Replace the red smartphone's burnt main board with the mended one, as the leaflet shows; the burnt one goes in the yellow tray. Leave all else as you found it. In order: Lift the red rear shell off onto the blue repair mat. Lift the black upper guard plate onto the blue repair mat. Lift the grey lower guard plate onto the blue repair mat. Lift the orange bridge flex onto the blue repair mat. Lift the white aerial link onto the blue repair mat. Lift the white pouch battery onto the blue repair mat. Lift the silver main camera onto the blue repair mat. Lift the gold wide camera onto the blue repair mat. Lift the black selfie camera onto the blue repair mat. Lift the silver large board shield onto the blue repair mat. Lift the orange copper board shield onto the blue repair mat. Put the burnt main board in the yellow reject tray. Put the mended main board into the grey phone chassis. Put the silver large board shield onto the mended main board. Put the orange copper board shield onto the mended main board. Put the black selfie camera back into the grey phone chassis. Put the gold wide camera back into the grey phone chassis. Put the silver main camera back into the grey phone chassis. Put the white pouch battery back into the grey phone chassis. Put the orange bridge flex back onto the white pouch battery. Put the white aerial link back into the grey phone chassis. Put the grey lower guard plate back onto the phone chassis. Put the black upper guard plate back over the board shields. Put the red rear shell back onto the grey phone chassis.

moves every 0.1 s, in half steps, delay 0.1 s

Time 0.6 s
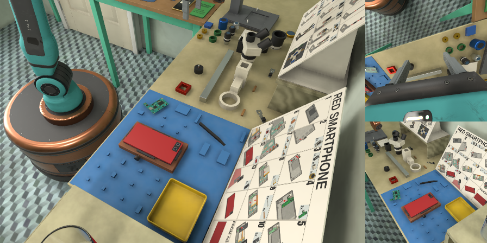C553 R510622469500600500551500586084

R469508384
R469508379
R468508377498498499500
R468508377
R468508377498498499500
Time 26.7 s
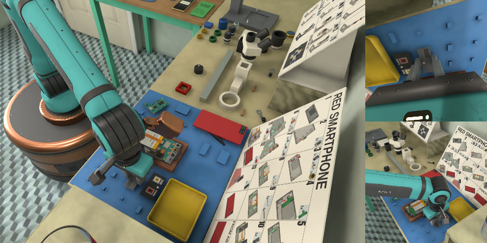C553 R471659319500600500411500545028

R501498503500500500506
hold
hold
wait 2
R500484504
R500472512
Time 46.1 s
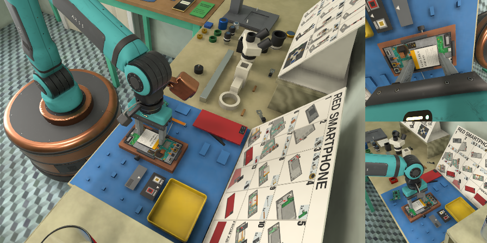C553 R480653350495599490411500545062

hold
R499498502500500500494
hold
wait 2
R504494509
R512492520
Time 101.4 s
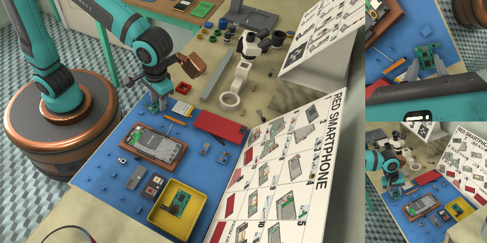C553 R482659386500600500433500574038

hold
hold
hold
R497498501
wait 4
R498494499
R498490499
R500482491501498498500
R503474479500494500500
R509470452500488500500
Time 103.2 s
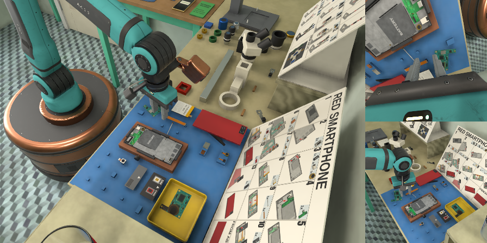C553 R485652368500600500423500564032

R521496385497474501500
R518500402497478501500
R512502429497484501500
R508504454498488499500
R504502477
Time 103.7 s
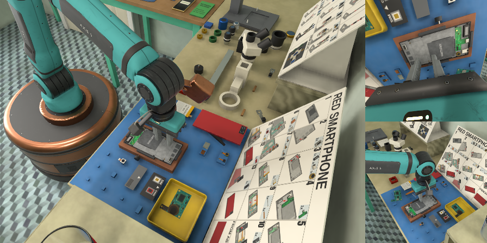C553 R490652344500600500412500548028

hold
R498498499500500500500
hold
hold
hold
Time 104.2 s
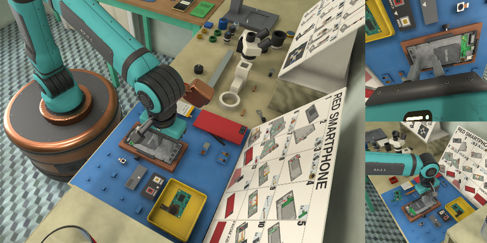C553 R490652341500600500411500546028

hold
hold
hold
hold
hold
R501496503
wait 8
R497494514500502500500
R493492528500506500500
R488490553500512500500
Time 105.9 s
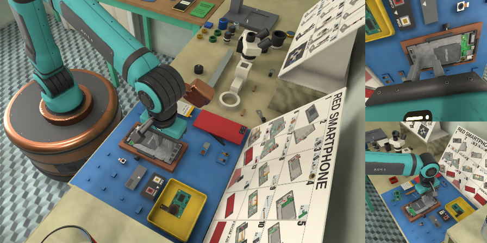C553 R491652341500600500411500546028

R484490574500518500518
R480494597500524500500
R478496614500528500500
R475500621500530500500
R474504623500530500500
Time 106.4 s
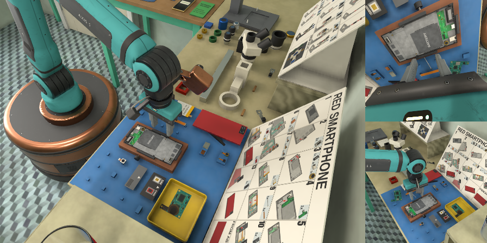C553 R487651358500600500419500558046

R477508611500528500500
R479510594500524500500
R486514566500516500500
R490514542501510498500
R494510522
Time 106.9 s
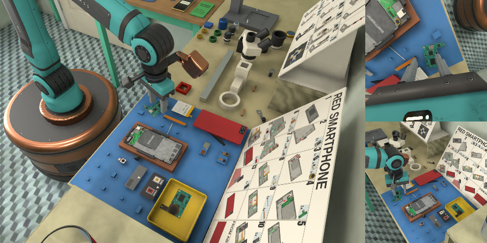C553 R483653381500600499432500573046

hold
hold
hold
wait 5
R497502501509500496500
R497506501516500493500
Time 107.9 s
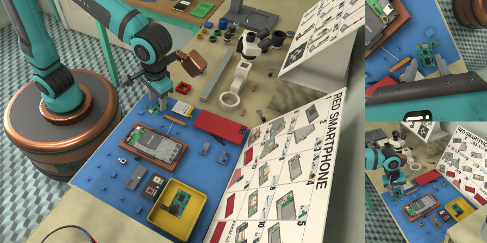C553 R482655384501600500434501575046

R498510499522498489500
R498512499523498488500
R499512502517500491500
R499510502509500496500
R498506503
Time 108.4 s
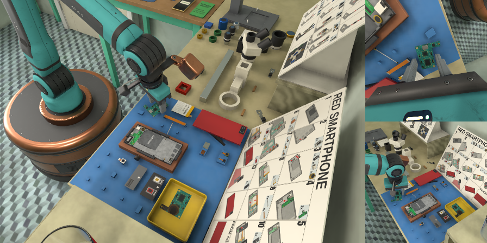C553 R482657384508599514433495574046

R499504502
R499502502
hold
R499500502
R499498502500500500494
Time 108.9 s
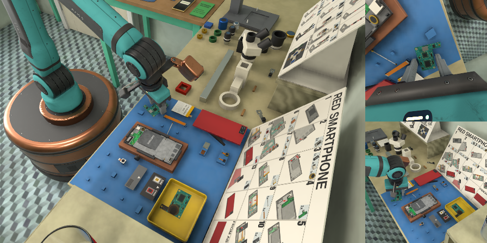C553 R482659384508599515433494574046

hold
R499498502500500500494
hold
R499500502500500500494
hold
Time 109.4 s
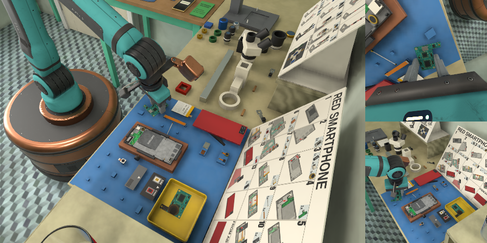C553 R482659384507599515433494574038

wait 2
R498498499
hold
R499494502
R499492502498500499500
R499486502495500502500
R498482499488500505500
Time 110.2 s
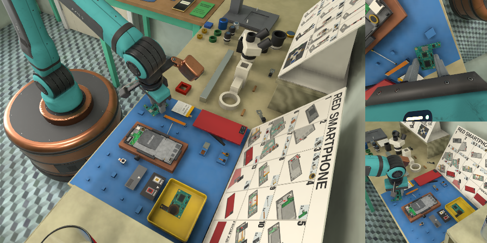C553 R482658384508599515433494574038

R499480502484500507500
R499482502482500508500
R499484502483500509500
R500484500484500507500
hold
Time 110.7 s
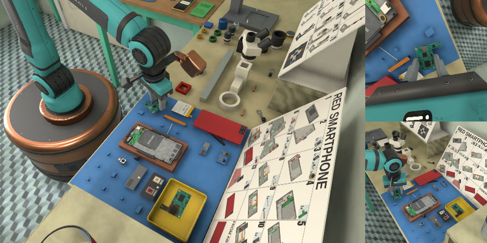C553 R482655384502600503433499574038

R499492502495500502500
hold
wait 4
R497498501
R496500500
hold
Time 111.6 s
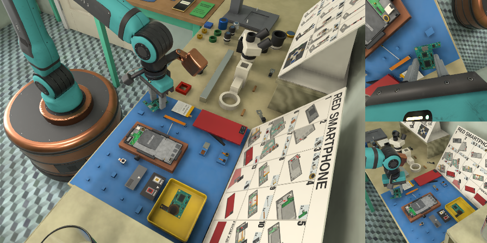C553 R483654384500600500433500574038

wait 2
R500496500
hold
R499494502
R498492499
R501488489500498500500
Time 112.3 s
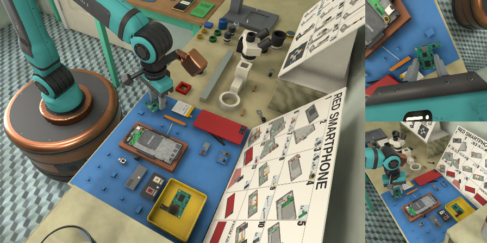C553 R482654384500600500433500574038

R504486472500494500500
R509486448500488500500
R512488426500482500500
R518490402500476500500
R520494390499472502500
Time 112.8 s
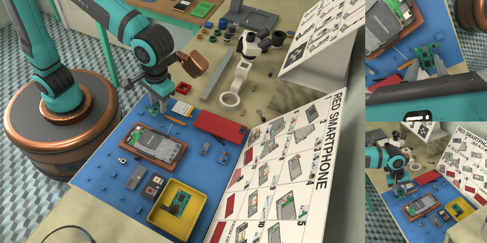C553 R484651376500600500428500570038

R523496382499472502500
R522498384498472499500
R520502394498474499500
R516502410498478499500
R511504435499484502500
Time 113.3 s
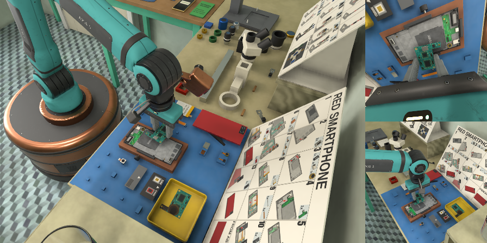C553 R489651351500600500415500553038

R507504458500490500500
R503504479
R499500493498498499500
hold
hold
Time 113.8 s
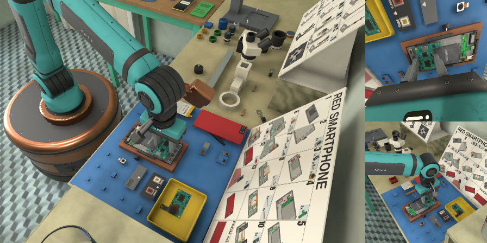C553 R490652341500600500411500546038

hold
hold
hold
hold
hold
hold
hold
R501496503
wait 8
R499502502
R499506502
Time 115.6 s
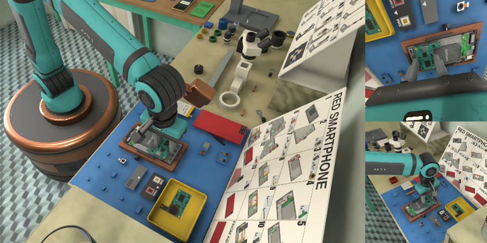C553 R491652341500600500411500546038

R499508502
R499506502
R499504502
R499504502
hold
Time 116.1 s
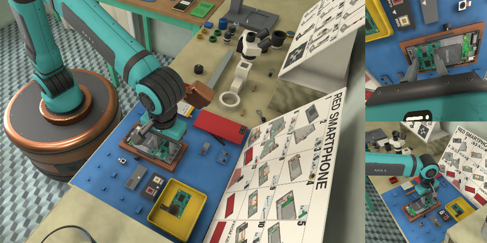C553 R491654341500600500411500546038

R499502502
hold
hold
hold
R499498502500500500515
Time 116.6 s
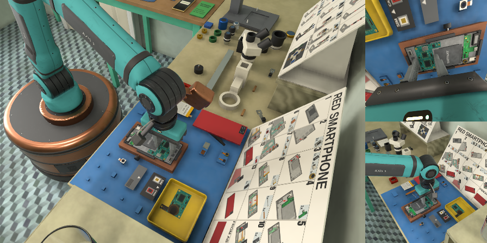C553 R491655341500600500411500546038

R499498502500500500505
hold
R499498502500500500494
hold
R499498502500500500496
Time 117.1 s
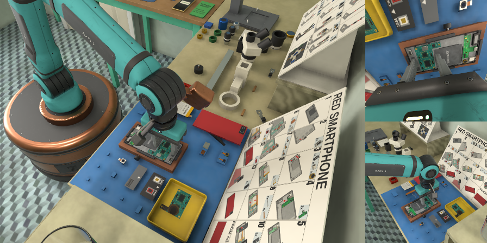C553 R491655341500600500411500546047

hold
hold
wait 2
R500488500
R503478502
R522468506
